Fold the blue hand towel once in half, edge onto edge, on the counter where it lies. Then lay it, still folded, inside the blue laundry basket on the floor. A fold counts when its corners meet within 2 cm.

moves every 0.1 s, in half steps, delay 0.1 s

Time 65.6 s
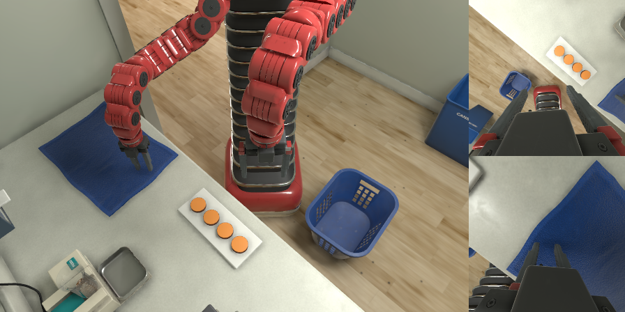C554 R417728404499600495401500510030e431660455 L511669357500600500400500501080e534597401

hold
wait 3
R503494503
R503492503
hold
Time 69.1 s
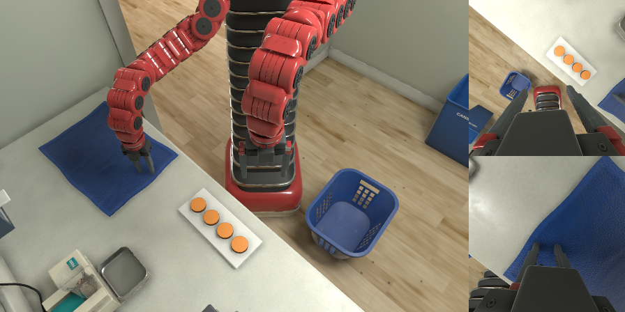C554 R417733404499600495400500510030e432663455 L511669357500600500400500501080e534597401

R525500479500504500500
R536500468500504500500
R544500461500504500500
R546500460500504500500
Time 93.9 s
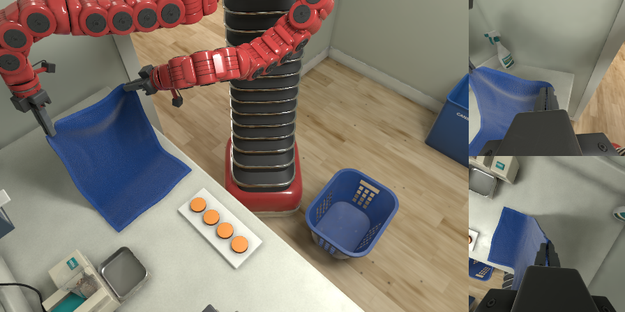C554 R368672398494599488411500545004e416604430 L412671441419547534539500592003e505656446

hold
hold
R500496503 L500498503
hold
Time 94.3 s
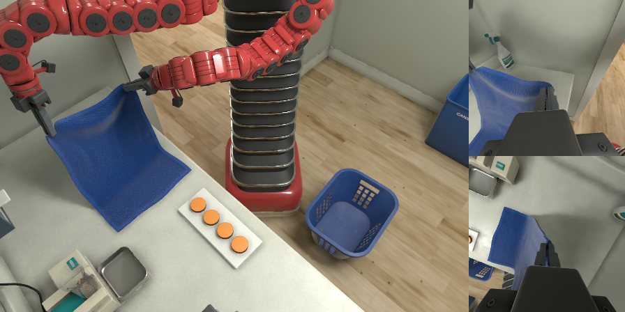C554 R368672398494599488411500545004e416604430 L412671441419547534539500592003e505656446

hold
hold
hold
R511514493495502503500 L507514495498498496500
R518532481489504507500 L511532486498496493500
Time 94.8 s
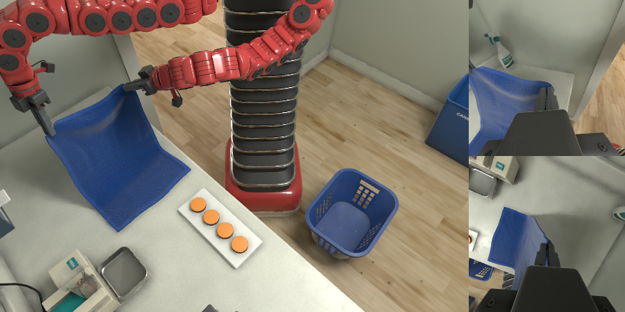C554 R367672398494599488411500545004e416604430 L412671441419547534539500592003e505656446

R528556466480508512500 L520556475496494489500
R530568460476512517500 L526568467494494488500
R525560469479512514500e555566511 L525560472494494488500e509514492
R516538480483510512500e534582522 L519544480e509512492
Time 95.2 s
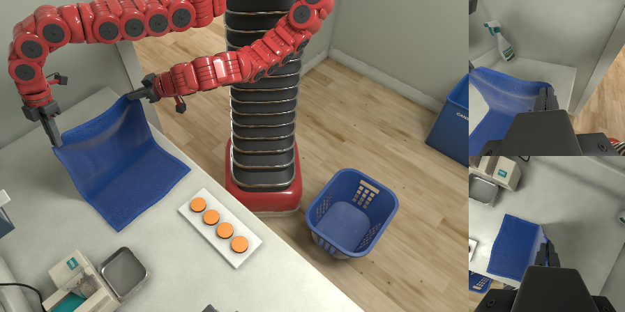C554 R371680392488597479412500548004e423610430 L414679437421552531536500593003e507658445

R501518486487506510500e504592537 L512528489498498493500
R511520486491502508500e492596545 L509524492497498495500
R519526487492500504500e486580543 L510520490497498495500
R526530487492500504500e493564538 L512522492498498496500
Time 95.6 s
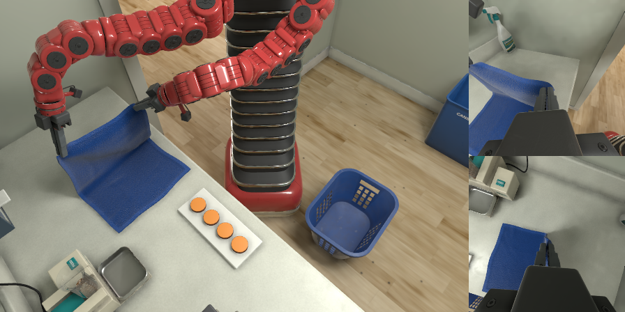C554 R372686389481594472415498553004e426624436 L417686434422556529535500594003e508660444

R520526488492502504500e495550532 L513520490498498496500
R518528484489504507500e496552533 L516526487498496493500
R521542474482506509500e493570546 L520542478496494492500
R531562466477510512500e494594555 L530562470494494488500
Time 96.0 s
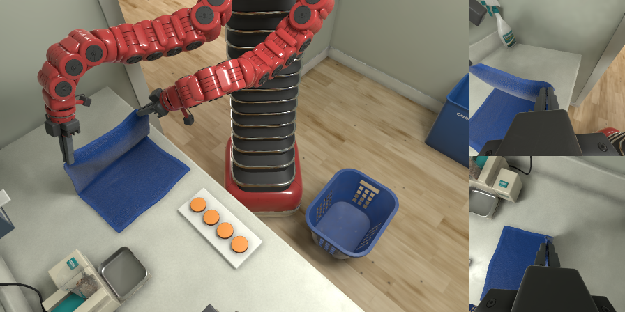C554 R375692385477592468416498554004e425637444 L419692431424559526533500594003e509662444

R542576457474510513500e503608551 L536574462494494485500
R549584452474510513500e519608534 L541580459494496485500
R551582453478510511500 L545580457494498485500
R549578455481510511500 L548580459496500486500
